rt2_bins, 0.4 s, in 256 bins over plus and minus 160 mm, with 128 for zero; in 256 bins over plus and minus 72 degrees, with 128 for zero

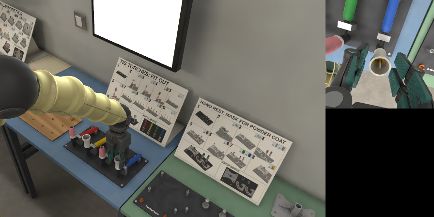R 564 -518 134, 0 0 -100, 0 -100 0, 46. Base. Camera 21 -1010 1026, 66 39 -64, 57 -81 10

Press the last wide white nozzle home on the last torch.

0 127 128 154 128 128 128 149 128 128 128
